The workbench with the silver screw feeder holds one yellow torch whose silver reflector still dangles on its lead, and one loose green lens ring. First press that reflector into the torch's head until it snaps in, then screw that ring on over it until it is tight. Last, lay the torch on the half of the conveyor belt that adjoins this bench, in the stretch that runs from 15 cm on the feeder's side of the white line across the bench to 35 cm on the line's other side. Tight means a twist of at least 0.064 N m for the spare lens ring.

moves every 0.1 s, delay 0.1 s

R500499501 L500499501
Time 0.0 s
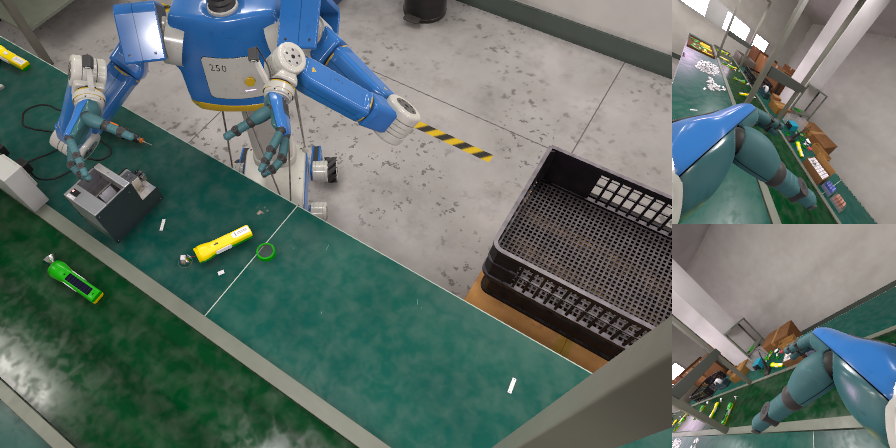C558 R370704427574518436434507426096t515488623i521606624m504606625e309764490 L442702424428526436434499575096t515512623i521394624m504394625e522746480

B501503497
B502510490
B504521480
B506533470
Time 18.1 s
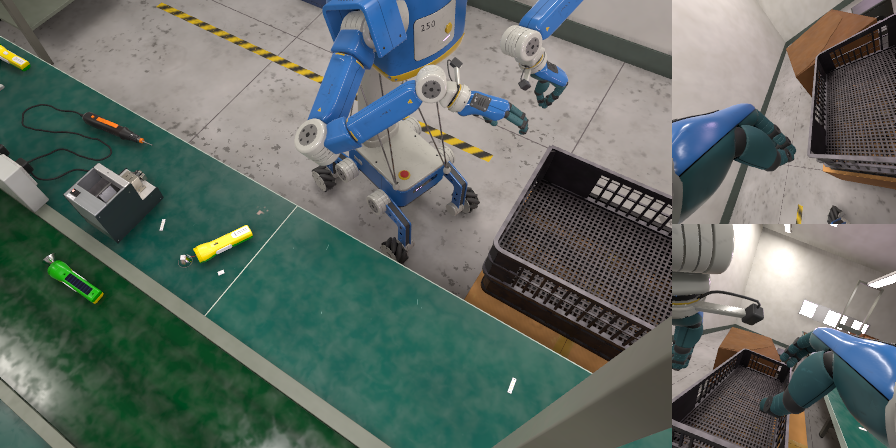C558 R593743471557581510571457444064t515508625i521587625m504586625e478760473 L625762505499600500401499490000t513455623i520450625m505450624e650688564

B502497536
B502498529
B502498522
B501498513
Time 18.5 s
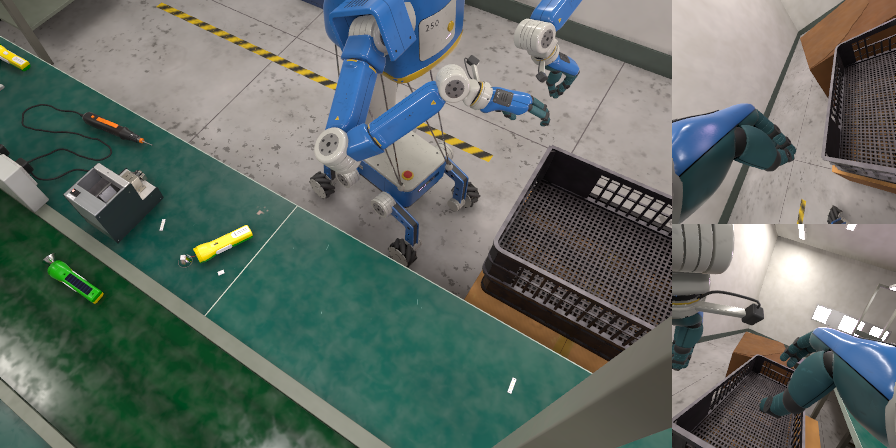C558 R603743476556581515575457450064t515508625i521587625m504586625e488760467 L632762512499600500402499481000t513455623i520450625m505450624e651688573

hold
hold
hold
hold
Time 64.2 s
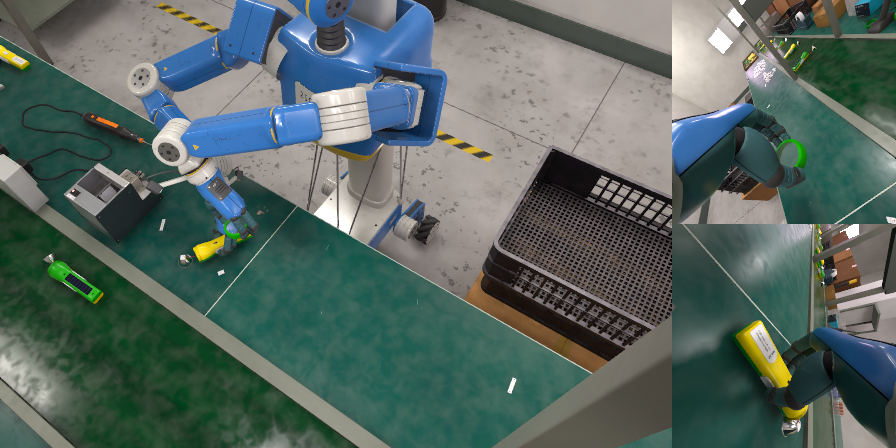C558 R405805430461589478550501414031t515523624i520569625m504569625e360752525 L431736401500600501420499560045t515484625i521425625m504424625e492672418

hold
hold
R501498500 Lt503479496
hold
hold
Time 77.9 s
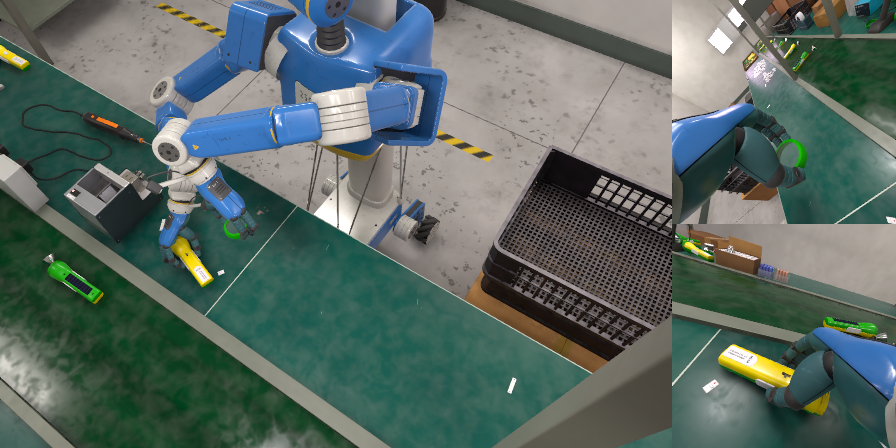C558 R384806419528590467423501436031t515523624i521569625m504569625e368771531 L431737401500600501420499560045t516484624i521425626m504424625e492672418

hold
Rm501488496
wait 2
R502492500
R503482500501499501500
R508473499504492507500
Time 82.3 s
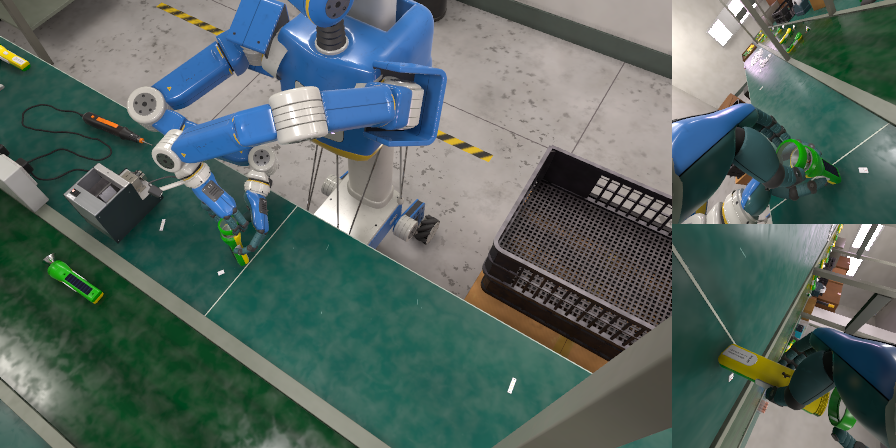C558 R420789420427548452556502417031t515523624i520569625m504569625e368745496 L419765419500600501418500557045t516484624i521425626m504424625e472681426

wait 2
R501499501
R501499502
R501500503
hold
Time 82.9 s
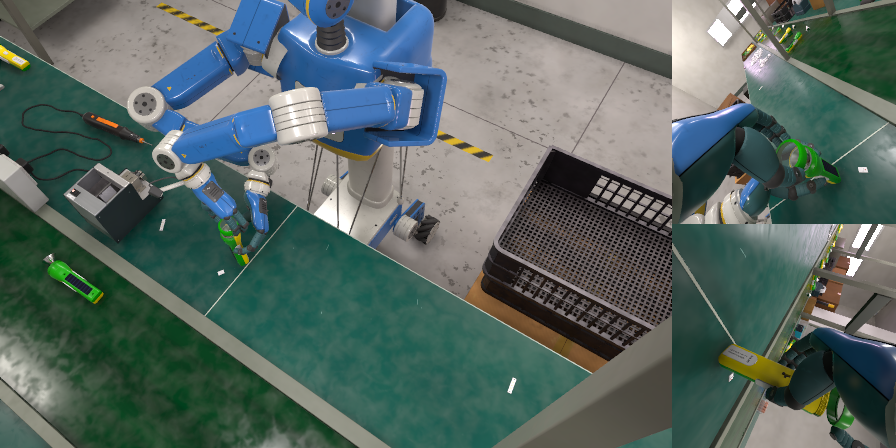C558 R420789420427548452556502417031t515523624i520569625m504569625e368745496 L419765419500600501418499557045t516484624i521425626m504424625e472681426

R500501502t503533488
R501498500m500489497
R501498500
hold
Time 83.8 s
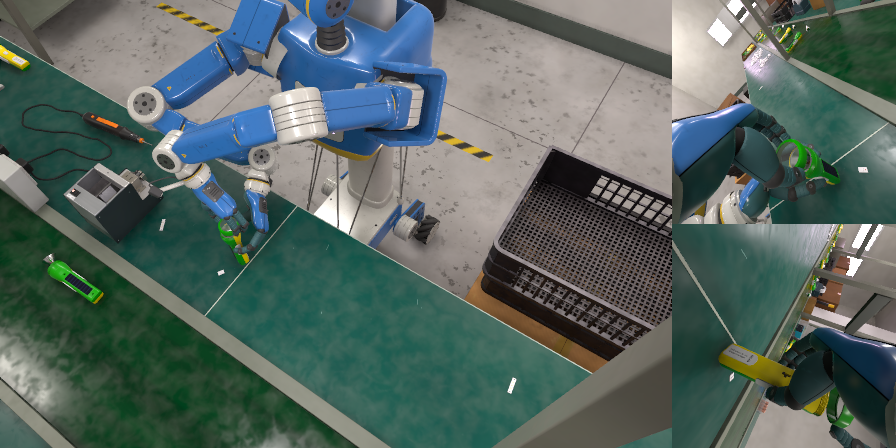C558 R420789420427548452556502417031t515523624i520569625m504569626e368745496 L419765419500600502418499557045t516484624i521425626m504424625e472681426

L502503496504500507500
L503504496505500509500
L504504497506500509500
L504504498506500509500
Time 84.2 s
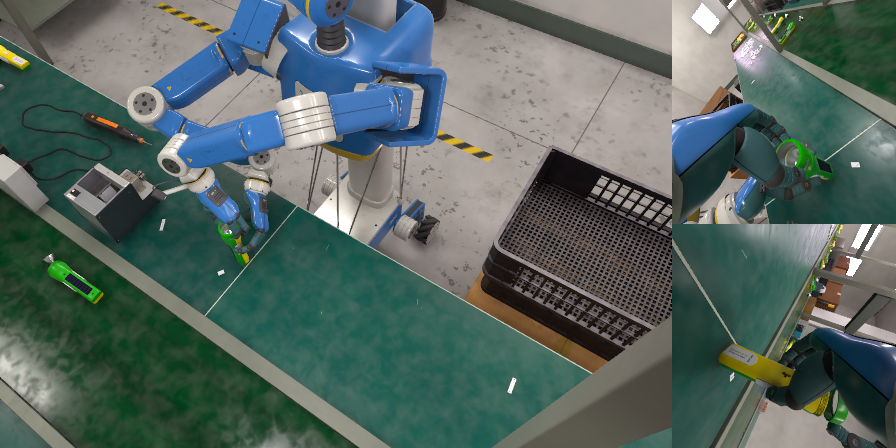C558 R420789420427548452556502417031t515523624i520569625m504569626e368745496 L419767418489599508419487557045t516484624i521425626m504424625e478680421

L504504499505500508500
L503504499
L501503500
L499502502t503479496i499514497
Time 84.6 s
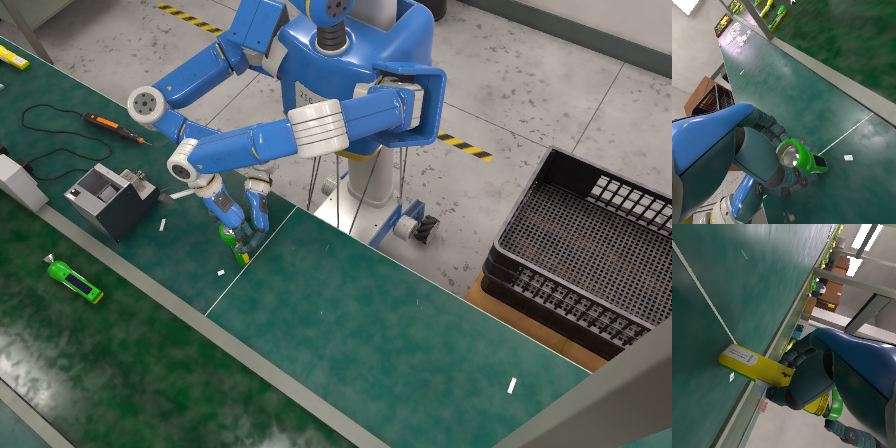C558 R420789420427548452556502417031t515523624i520569625m504569626e367745496 L419769418483598512420479556045t516484624i521425626m504424625e481681418

L498501503
L498500503
L498499502
L498499502
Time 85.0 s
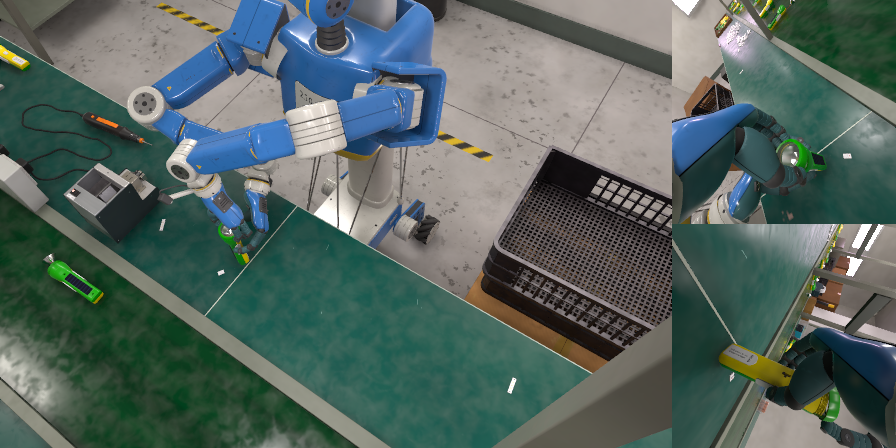C558 R420789420427548452556502417031t515523624i520569625m504569626e367745496 L418769418483598512420479556045t517485625i521425625m504425625e480681418

L498499502499500499500
L499500502498500497500
L499500502496500494500t500479496
L498501502495500492500
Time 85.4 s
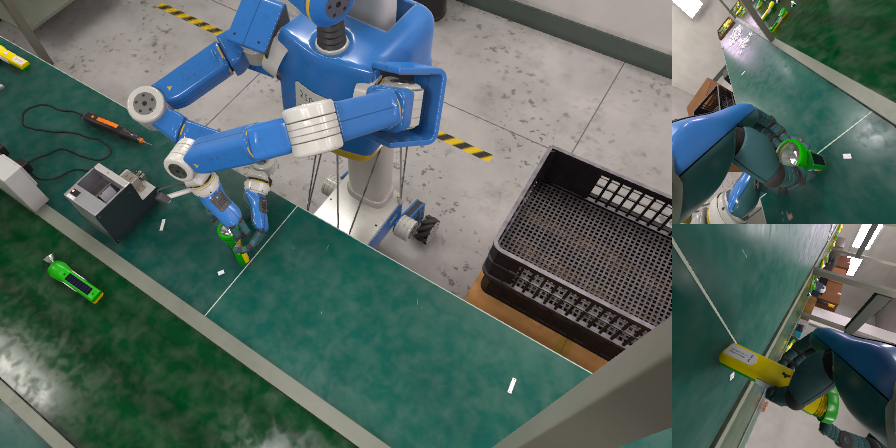C558 R420789420427548452556502417031t515523624i520569625m504569626e367745497 L418770419487599510419483556045t517484625i521425625m504425625e478682420

L498501502494500491500
L499501502494500491500
Rt502532489m500489496 L500500501495500492500
L501500501497500495500
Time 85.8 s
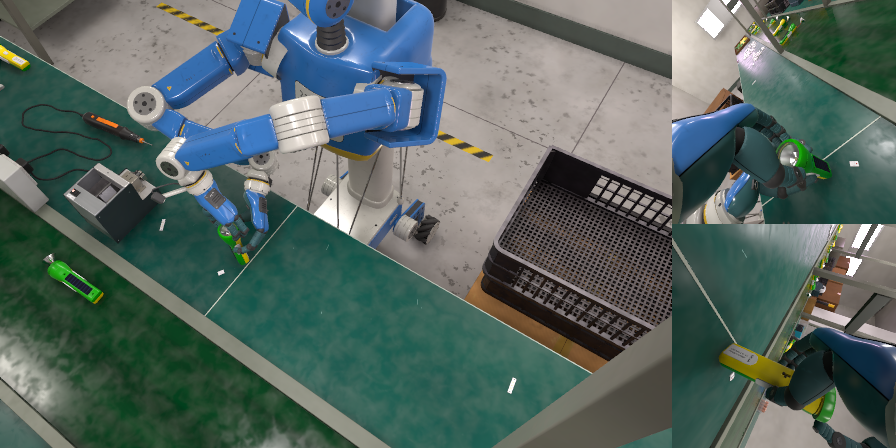C558 R420789420427548452556502417031t515523624i520569625m504569626e367745496 L417770419498600502418497557045t517484625i521425625m504424625e471684425

L502501500
L503501500499500500500
L503501499
hold
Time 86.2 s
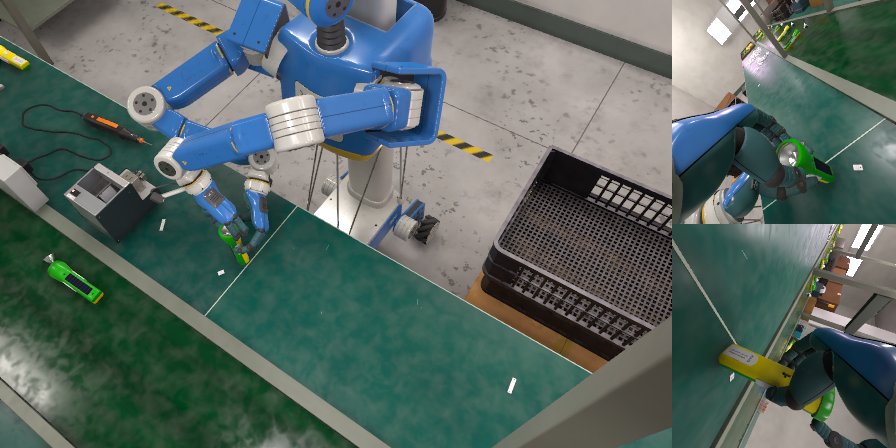C558 R420789420427548452556502417031t515523624i520569625m504569626e368745496 L418771419500600501418499557045t516485624i521425625m504425625e470685425

hold
L501500500500512500500e501495502
L500500500500525500500
L500500501500540500500
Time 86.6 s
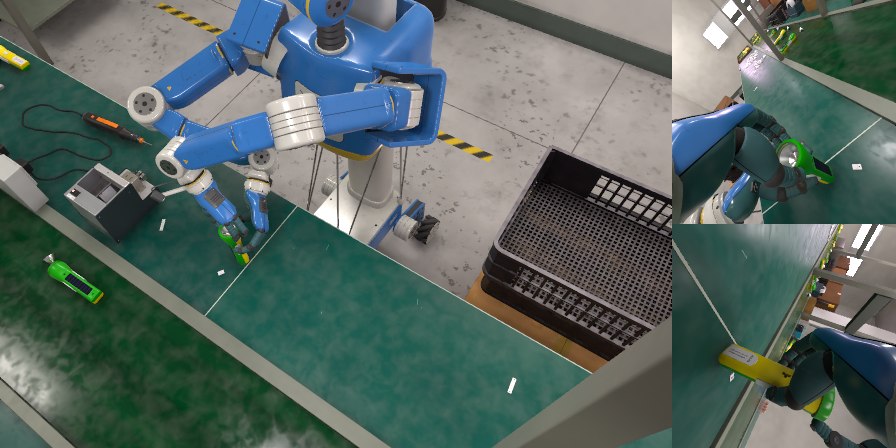C558 R420789420427548452556502417031t515523624i520569625m504569626e368745496 L418771419500600501427499568045t516485624i521426625m504425625e471683426

L500500501500549500500
L501500501500555500500e526482493
L501500502500556500500
L501500502500556500500
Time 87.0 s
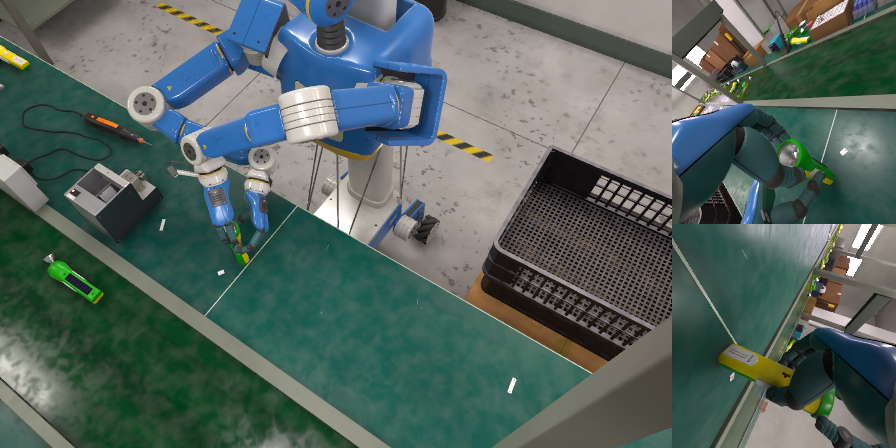C558 R420789420427548452556502417031t515523624i520569625m504569626e368745496 L417771420500600501484499599045t516485624i521426625m504425625e480676423

L501500502500557500500e538491481
L502500502500556500500
L502500503500557500500e543499477
L503501503500556500500
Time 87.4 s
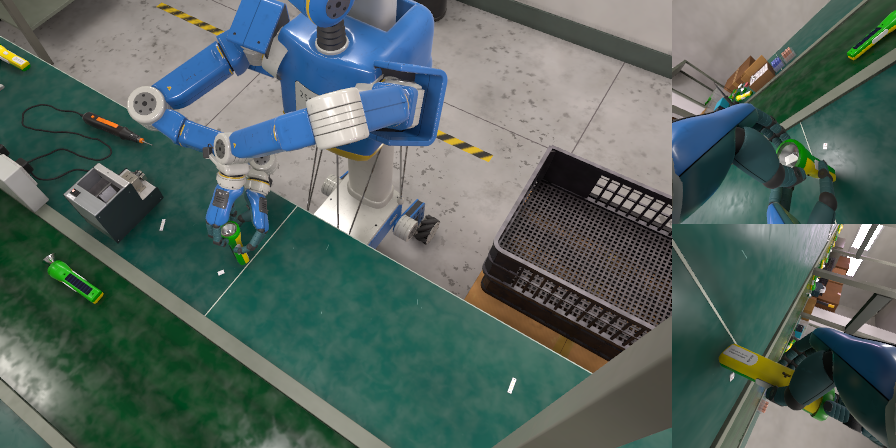C558 R420789421427548452556502417031t515523624i520569625m504569626e367745496 L418771421501600500555499584045t516485624i521426625m504425625e495674415

Rt501532489 L503500502500555501500e542507478
L503501502501552501500t500479496m500507498
L503501502501548500500e522499495
L503501502501542500500
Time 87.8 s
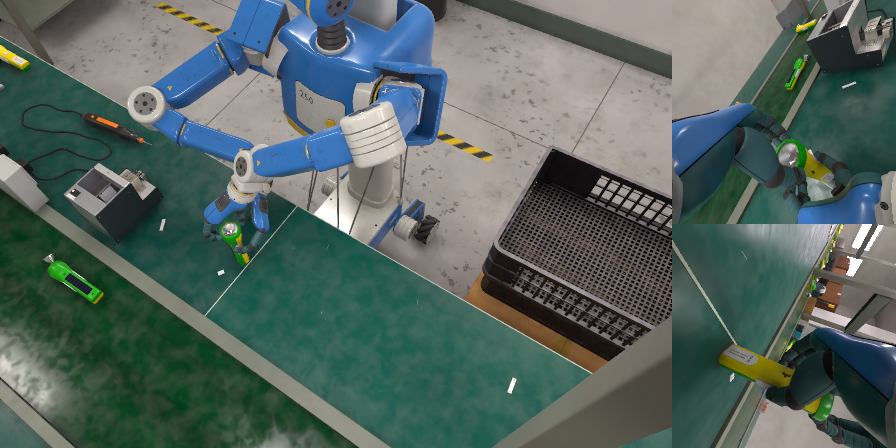C558 R420789420427548452556502417031t515523624i520569625m504569625e368745496 L419771421501600500595499530045t515484624i521426625m504424625e508675409

L501500501500534500500e505498501
L500501500500528501500e511517486
L501501499500525500500
L502501500501526500500e524555463
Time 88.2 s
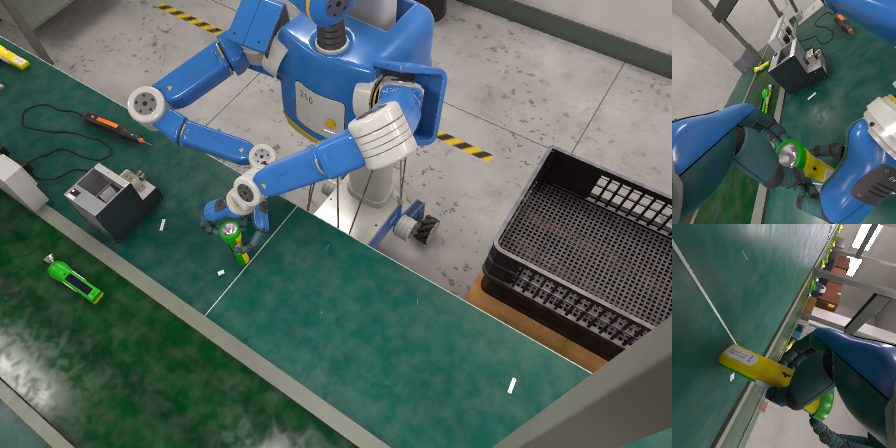C558 R420789420427548452556502417031t515523624i520569625m504569625e368745496 L419771421500600499600499490045t515485624i521426625m504424625e512679405

L503500500501532500500e523571461
L503500500501538500500e517582464
L503500499500544500500
R500498501 L503501499500550500500
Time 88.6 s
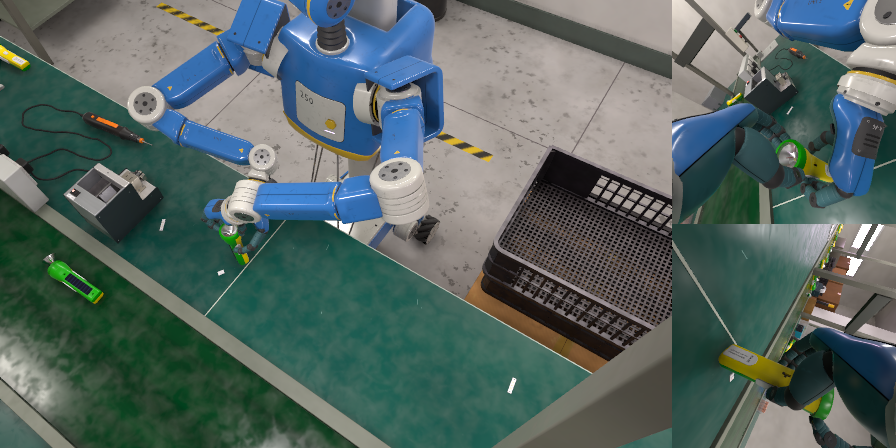C558 R420789420427548452556502417031t514523624i520569625m504569625e368745497 L420771420500600499585499447045t515485624i521426625m504424625e517705392

L503501500500554499500
L503501501501556499500
L502501500501557499500e452522506
L502501500500557499500
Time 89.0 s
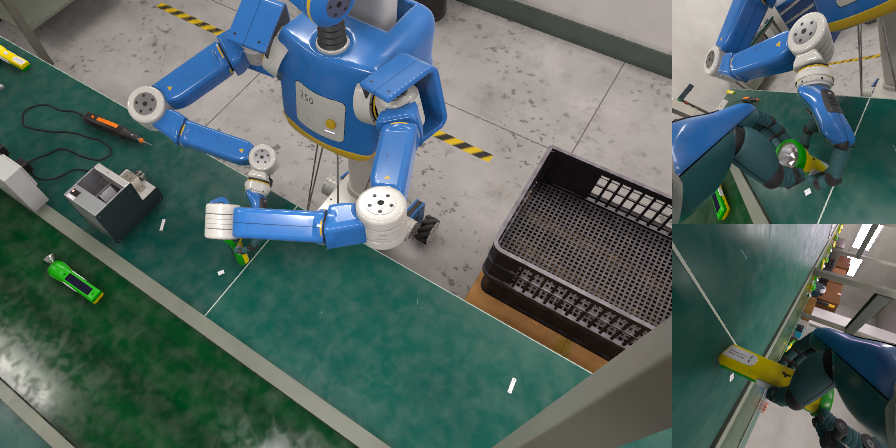C558 R420789420427548452556502417031t514523624i520569625m504569625e368745496 L420771419499600499530500404045t515484624i521426625m504424625e505718392

L502500499499552499500
L501500500500541499500
L501500500500533499500e469499512
L502500500499528499500
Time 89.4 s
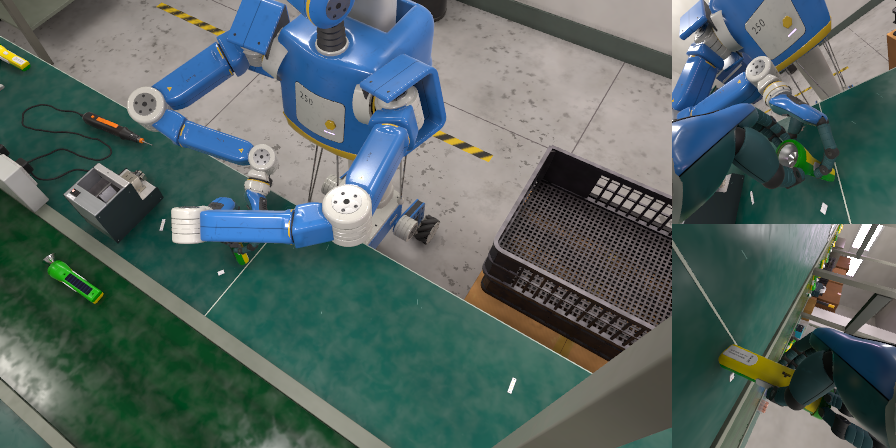C558 R420789420427548452556502417031t514523624i520569625m504569625e367745496 L420771419498600501472500404045t515485624i521426625m504424625e491720397

L502500500499527499500e474493512
L501501500499527499500
L501501500499527499500
L501501500499527499500
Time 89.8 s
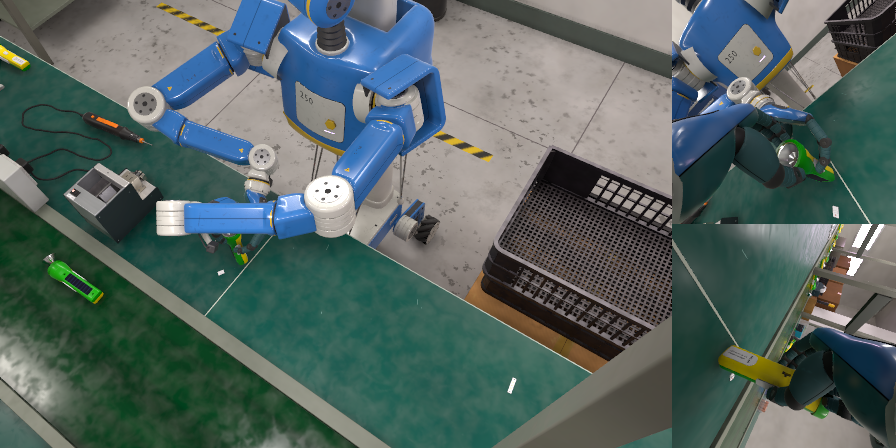C558 R420789420427548452556502417031t514523624i520569625m503569626e367745496 L420771419499600500441499419045t516485624i521426625m504425625e483718401

L501500500500524499500e483494511
L501500500500518499500
R501499500500500500500i501476492 L501499501500497500500e502504499
Lt494479496m501505499e506509496
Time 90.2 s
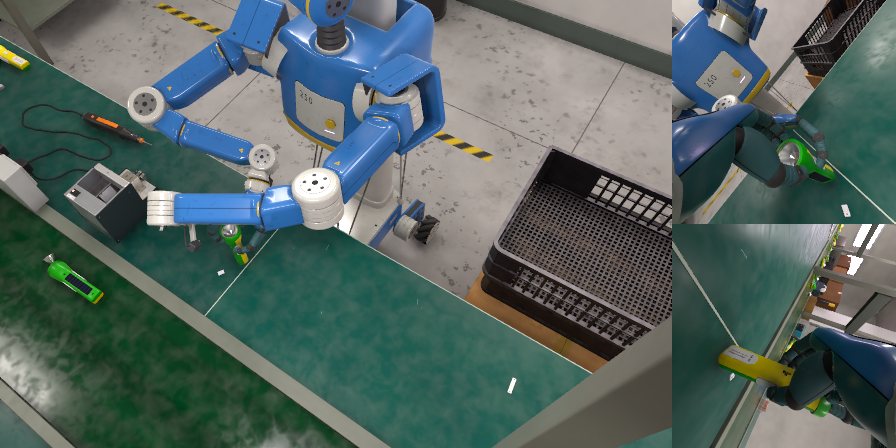C558 R420789421426548452555502417030t515524624i521570626m503569626e368745496 L419771419499600500426499433044t521485624i520425625m504426625e479717404

R501499500500499500500
Ri498477492m500488495
hold
Lt496484497i500510498m501505499
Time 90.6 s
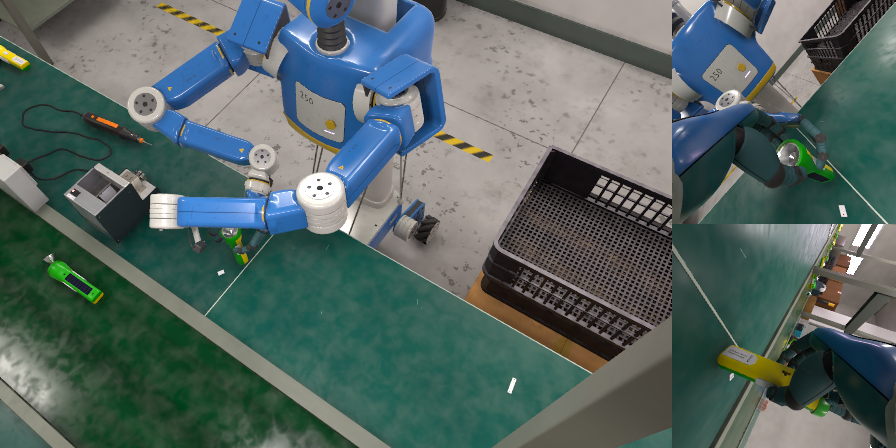C558 R420789420427548452555502417030t515524624i522570626m503569626e368745496 L420771419498600500431499428045t518485624i520426625m504425625e480719403

Lt499495500i500504500m500502500
L502499500t500501500i500499500m500499500
Lt500503500i500497500m500497500
L501499500t500504500i500495500m500495500
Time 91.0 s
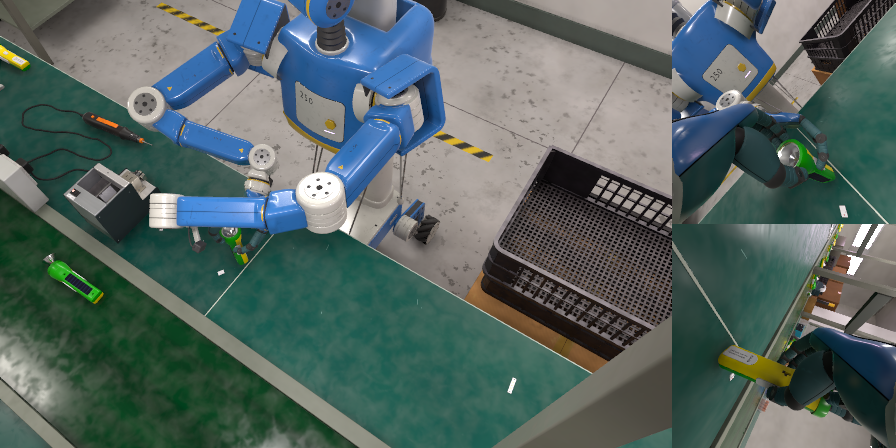C558 R420789420427548452556502417031t514524624i522569626m503569626e368745496 L420771418499600500431499428048t519487625i520424626m504424625e480719403

R501498501 Lt498513500i500484500m500485500
Lt497511500i500487500m500487500
Lt497506500i500492500m500491500
hold
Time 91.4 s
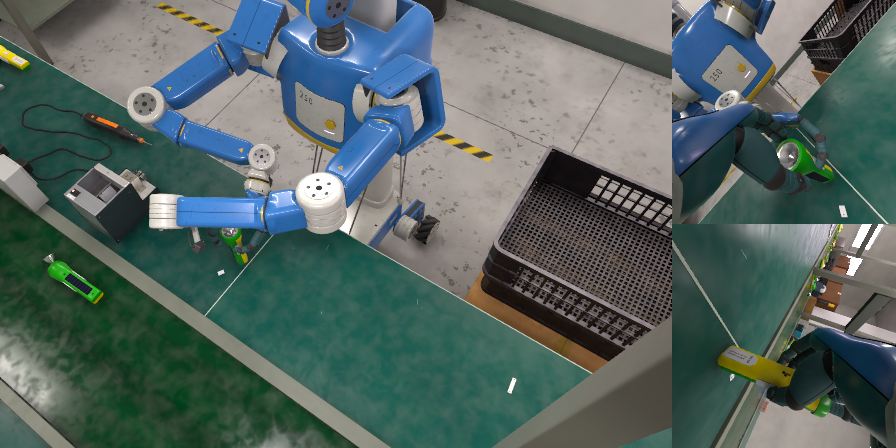C558 R420789421427548452556502417031t514524624i522569626m503569626e367745496 L420771418499600500430499428073t516498625i521410626m504410625e480719403

Lt499498500
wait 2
Rt504531489 L501496501
L502488501
L503477499500499501500
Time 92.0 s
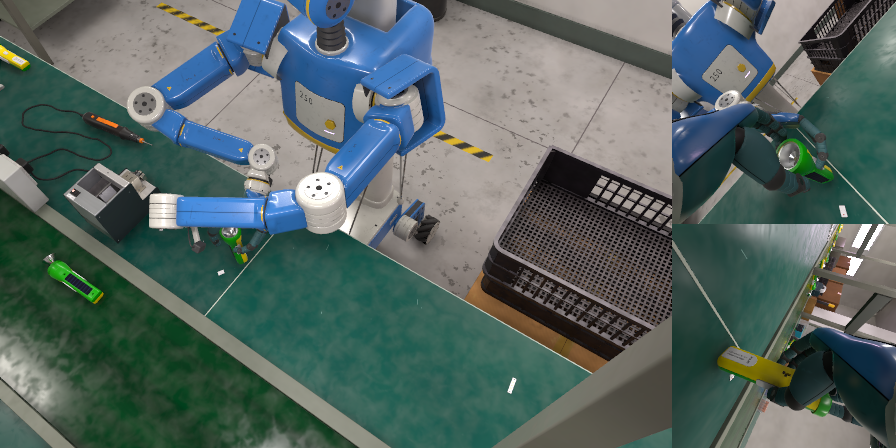C558 R420789420427548452556502417031t514524624i522569626m503570626e367745496 L420771418499600500430499428071t516496625i521410626m504410625e480718403

R501498500 L510465492499494502500
R501497500 L519459484498488504500e529476489
R502490500 L530464474496481506500i501500500
R502483500 L537472468495476508500
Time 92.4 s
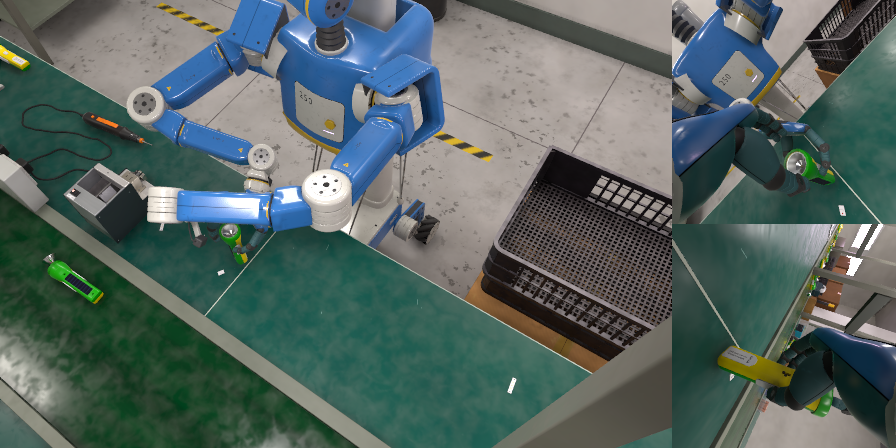C558 R420788420427548452556502417031t514523624i522569626m503569625e367745496 L424759414495600498438496422071t516496625i521410626m504410625e490710399

R502476501 L541481464495473509500
R501474501 L542485462495472510500e570491487
R501477501 L542486462496472510500
R501484501 L539485464496473509500
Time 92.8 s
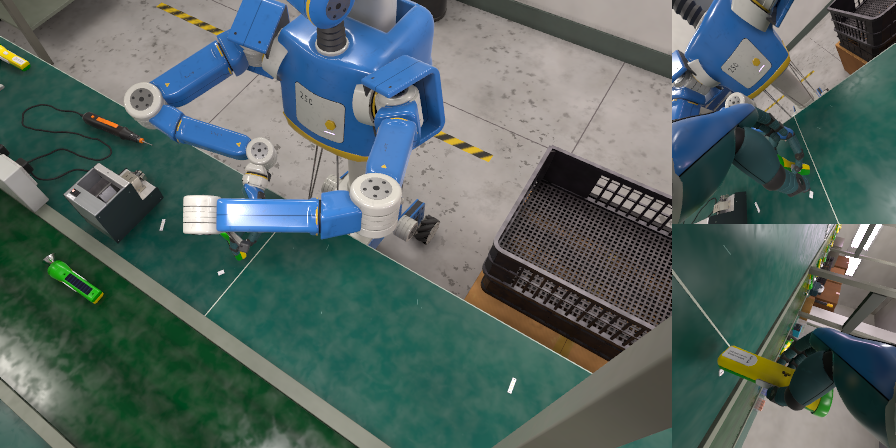C558 R420780420427548452556502417031t514523624i522569626m503569625e366739496 L438752399485598488470484406071t516496625i521410626m504410625e516707392

R501491501 L534486468496475508500
L528489473496479507500
L520492481497485505500
R500499501 L514495488498490503500e519496504
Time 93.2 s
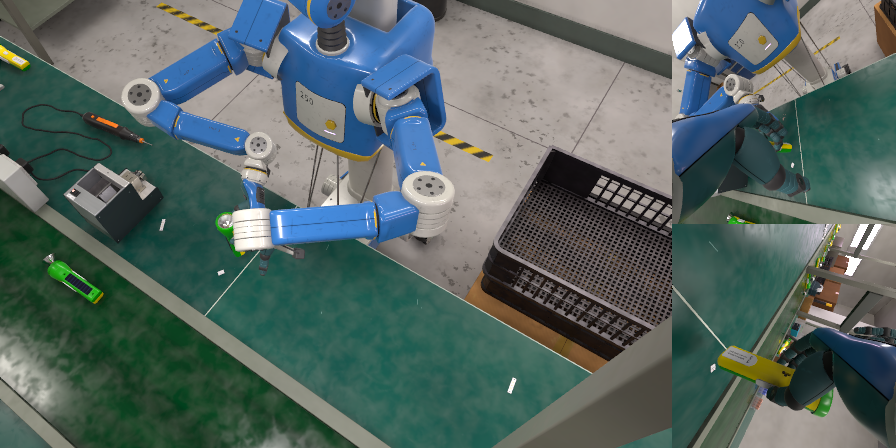C558 R420777420427548452556502417031t514523624i522569626m503569625e366738496 L450747387480596478502478402071t516496625i521410626m504410625e534706393

L507496494
Rt505531490i498477492 L503497499499498501500
L500498501
hold
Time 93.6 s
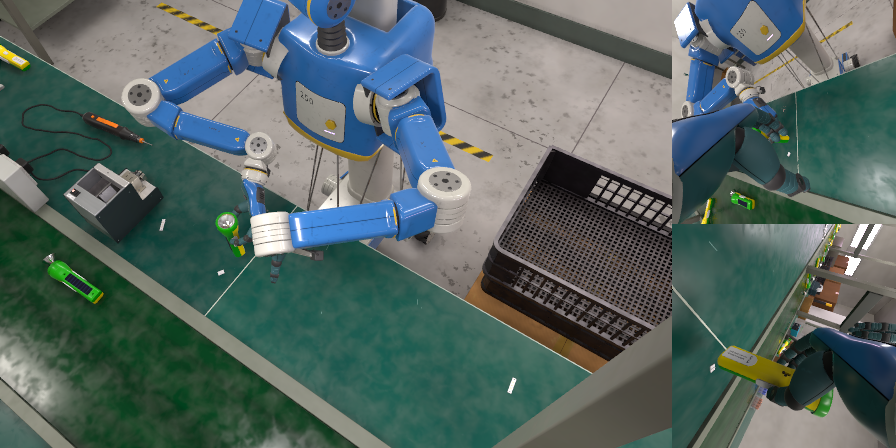C558 R420777420427548452556502417031t515523624i522569626m503569625e366738496 L452746384479595476509477403071t516496625i521410626m504410625e537705393

hold
hold
hold
R500498502 L498499503
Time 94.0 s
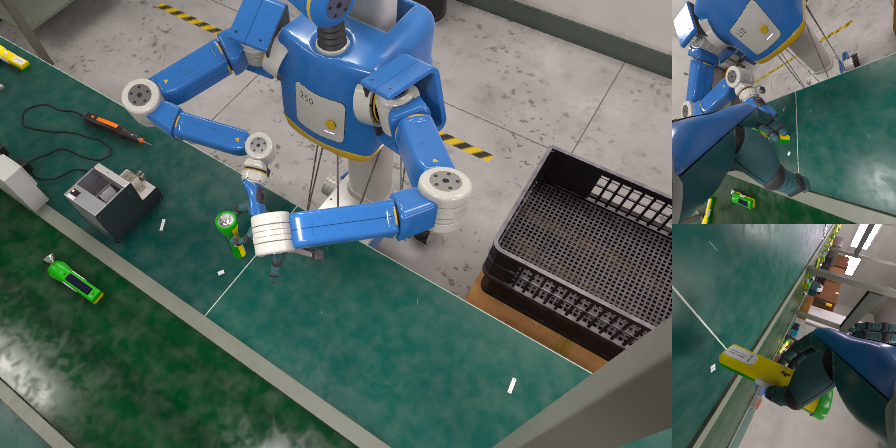C558 R420777420427548452556502417031t516523624i521569626m503569625e366738496 L452746384479595476509477403071t516496625i521410626m504410625e537705393

R499498502
hold
Rt502532489m501489496
L500498502
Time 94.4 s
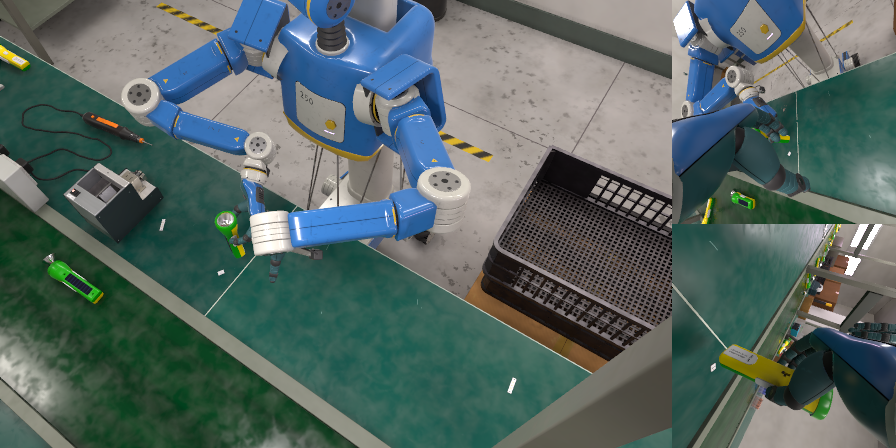C558 R420777420427548452556502417031t516523624i521569626m503569625e366738496 L452746384479595476509477403071t516496625i521410626m504410625e537705393

hold
B502500500
B511500500
R500499501 B525501500
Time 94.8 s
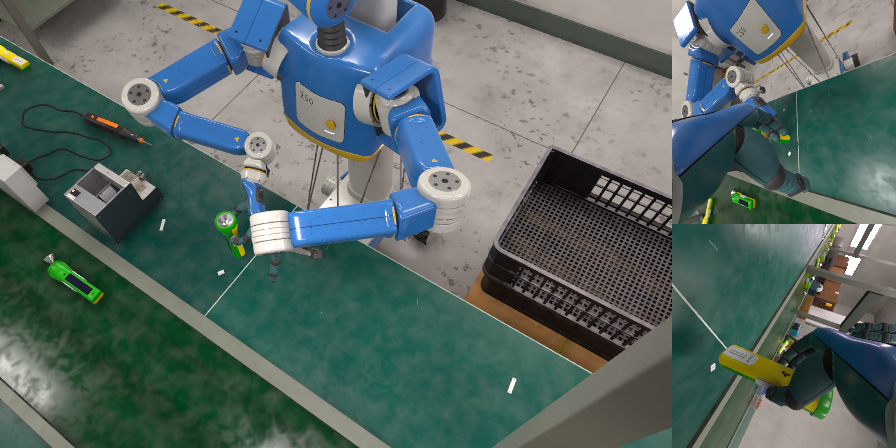C558 R420777420427548452556502417031t516523624i521569625m503569625e365738495 L451746384479595475509477403071t516496625i521410626m504410625e536705392

B536501500
L497502496501500499500 B537501500
B526500500
hold
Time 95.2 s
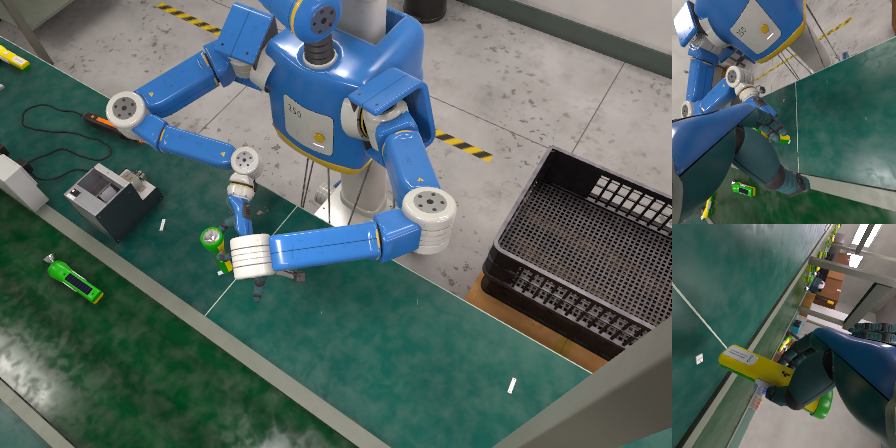C558 R411779407427549452556503417031t515523624i521569625m503569625e358738484 L442748370480595477509478403071t516496625i521410626m504410625e528705381

hold
hold
hold
hold
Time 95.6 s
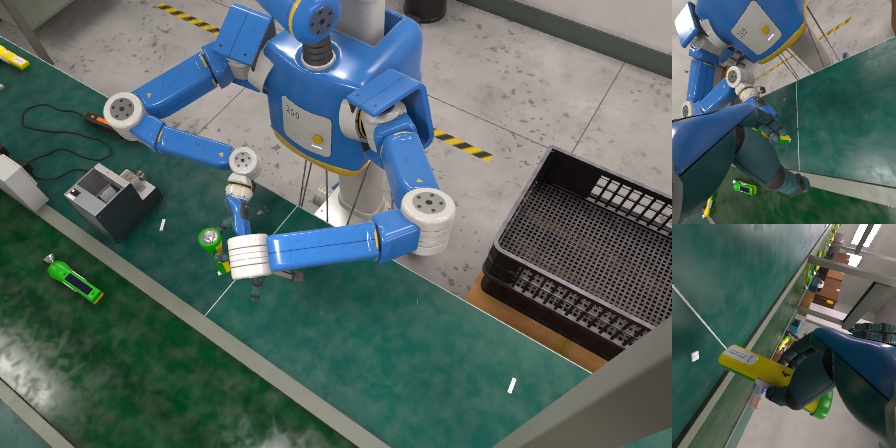C558 R412777409427548452556502417031t515523624i521569625m503569625e358738484 L444745373479595476509477403071t516496625i521410626m504410625e528705381

hold
hold
L501497503
hold
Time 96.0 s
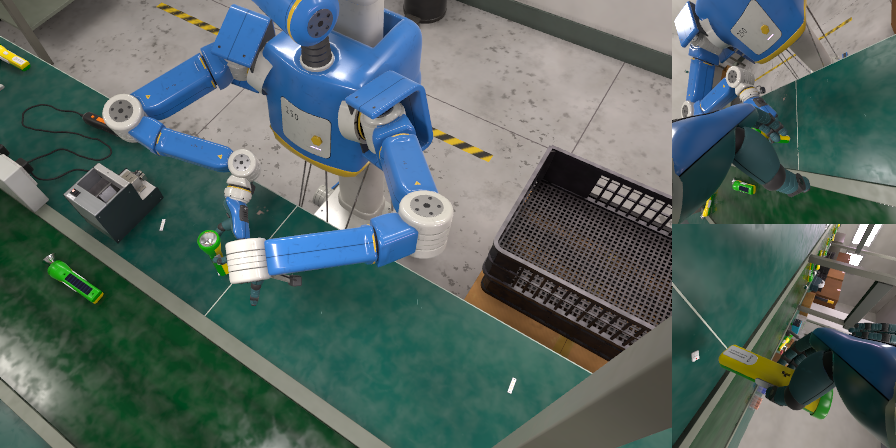C558 R412777408427548452556502417031t515523624i521569625m503569625e358738484 L443746372480595476509477403071t516496625i521410626m504410625e528705381

hold
hold
R498487499500501499500
R495475496502502497500
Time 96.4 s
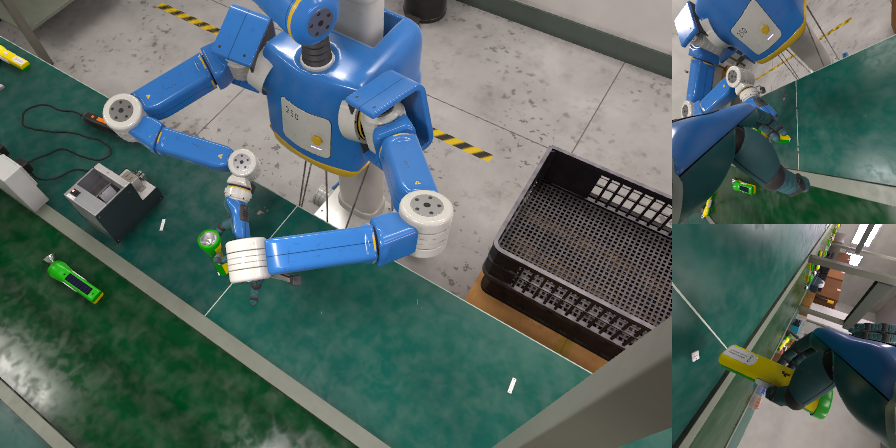C558 R411777408427548452556502417031t516523624i521569625m503569625e357738484 L443746372480595476509477403071t516496625i521410626m504410625e528705381

R486470484506507488500
R476474472512512479500t501531489
R469481464514516473500
R467486461514516471500e499487500
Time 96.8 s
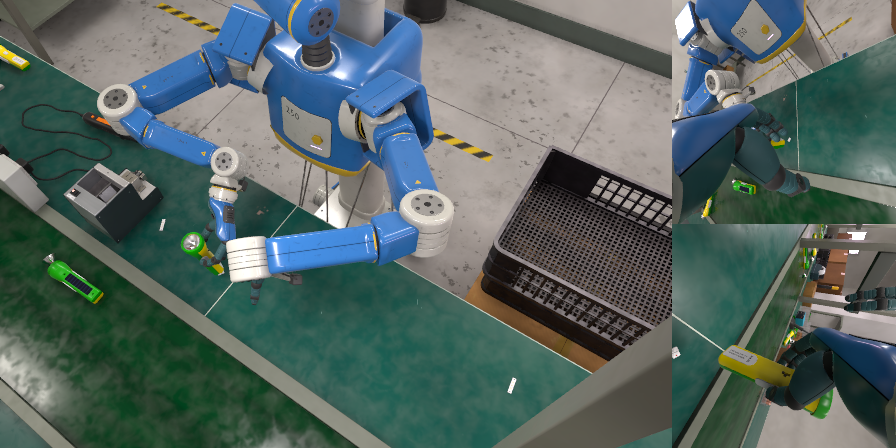C558 R404768399435569469544501410031t514523624i521569625m503569625e356731485 L443746372480595476509477403071t516496625i521410626m504410625e528705381

R466492461513516471500
R464495459511516470500
R463499459509516469500
R462506459507516468500
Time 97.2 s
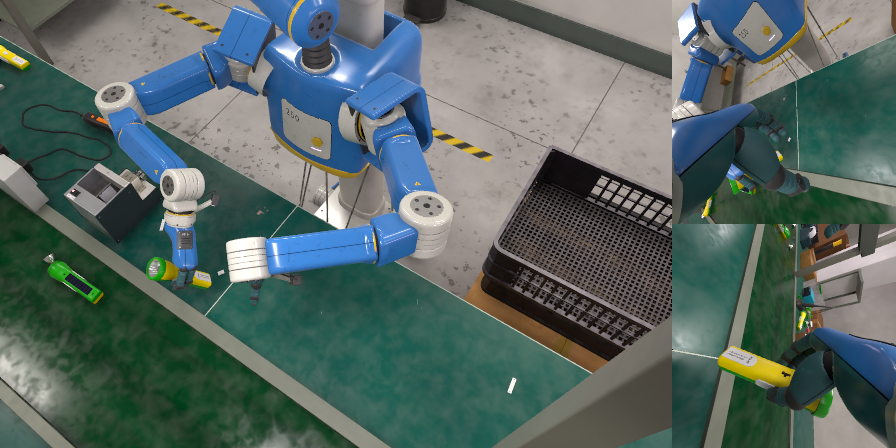C558 R390767385464593491524501403031t514523624i521569625m503569625e357731483 L443746372480595476509477403071t516496625i521410626m504410625e527706381

R464515461506516469500
R466524463504516469500
R470537468503515470500
R473545473501515471500t504532489
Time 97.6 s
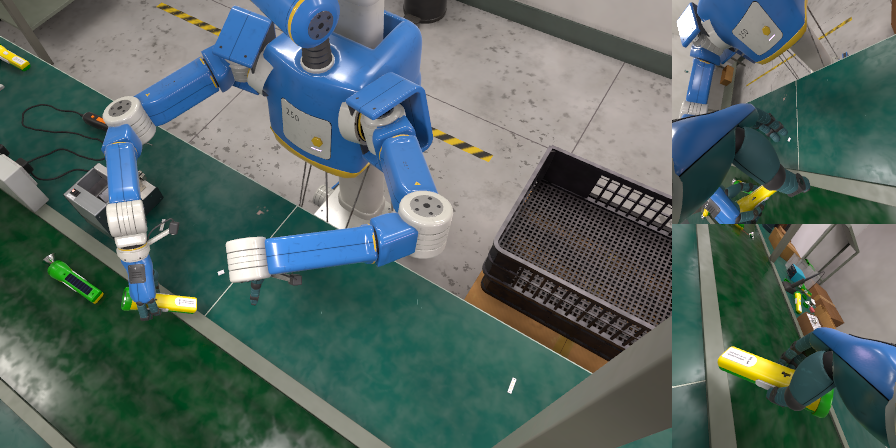C558 R378776371503600500504500400031t514523624i521569625m503569625e362739477 L443746372480595476509477403071t516496625i521410626m504410625e527706381

R477551477500514473500e520531487
R480550480499514475500
R486545486499511481500
R491539492499507488500
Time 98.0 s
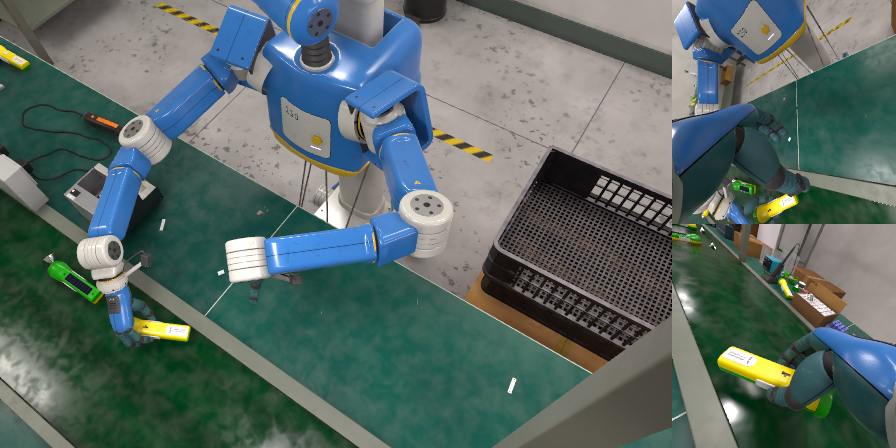C558 R371794363536593496487501401031t514523624i521569625m503569625e369749471 L443746372480595476509477403071t516496625i521410626m504410625e528705381

R496529497499503494500
R498521500
R500514502
R500508503
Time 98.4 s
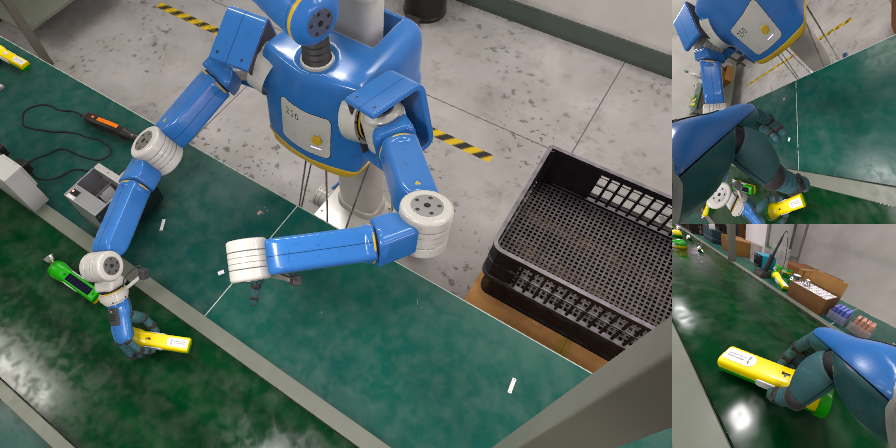C558 R370804362541591494484501401031t514523624i521569625m503569625e373754469 L443746372480595476509477403071t516496625i521410626m504410625e528705381

R501503502500500501500
hold
hold
hold
